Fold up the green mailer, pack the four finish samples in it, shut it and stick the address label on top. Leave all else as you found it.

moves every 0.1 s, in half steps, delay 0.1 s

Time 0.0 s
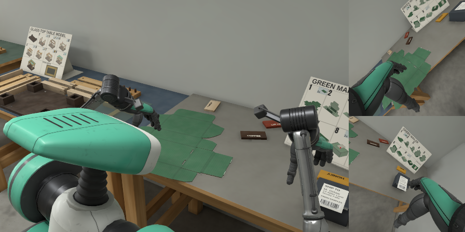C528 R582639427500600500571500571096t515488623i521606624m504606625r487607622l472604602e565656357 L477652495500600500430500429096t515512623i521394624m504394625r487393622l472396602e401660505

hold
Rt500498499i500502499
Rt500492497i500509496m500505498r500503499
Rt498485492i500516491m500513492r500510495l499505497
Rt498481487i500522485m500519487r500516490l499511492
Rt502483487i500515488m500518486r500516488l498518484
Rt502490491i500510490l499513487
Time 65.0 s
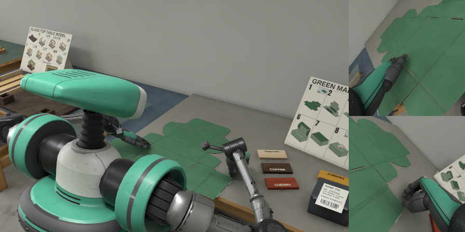C528 R554705508501600506532494594002t516539624i524556625m506556625r490540566l478539560e558676400 L453707542490599493420487441029t556396574i527359600m505346601r483355597l460377585e353660522

Lm500503504
L500500500
R502504498 L500492500
Rt498495502 L500484502498502502500
R502504498 L492476511500510502500
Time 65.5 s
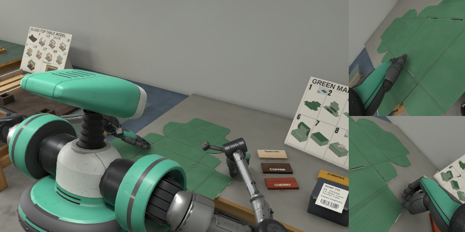C528 R554705508501600506532494594004t514537623i524556625m506556625r490540566l478539560e558676400 L453706542490599492420487442028t556396574i527359600m505348603r483355597l460377585e354659522

L481474527500522498500m500499499
L463482561499542496500m499498498
L448494593499560492500
Rt499495501 L445500612500570490500m500499498
L450504617502574490500e525526518
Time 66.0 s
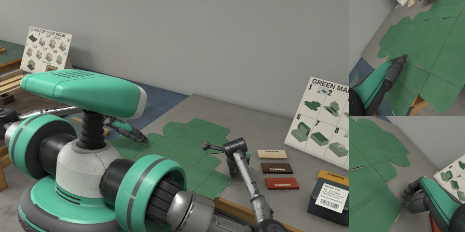C528 R555705508501600506532494594004t514537624i524556625m506556625r490540566l478539560e558676400 L444703557491599495404490472028t556396574i527359600m504347603r483355597l460377585e350653520

L462504617502576488500
Rt499496501 L472506617502576488500
L482510606501568492500
Rt500496501 L491514590503558494500
L497520556503538496500
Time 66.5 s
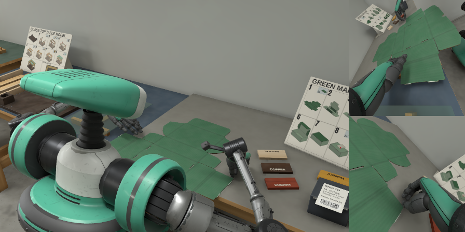C528 R555705508501600506532494594004t514537624i524556625m506556625r490540566l478539560e558675400 L437704586500600499406500535028t556396574i527359600m505347602r483355597l460377585e372665532

L500526522502518500500
Rt500497501 L499528504
L500528500
L501520496
L506510491
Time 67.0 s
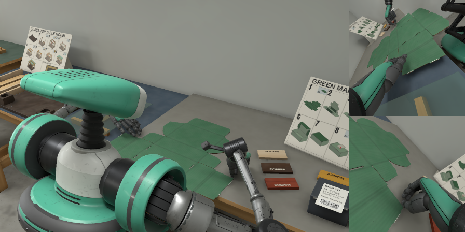C528 R555705508501600506532494594004t515537625i524556625m506556625r490540566l478539560e558675400 L437711591500600500411501546028t556396574i527359600m505347602r483355597l460377585e378667533

Rt500497501 L507502483
L510502475
L514502468i501498496
L518502463500498500500i501497496m500501502
L521502459500496500500i501497496
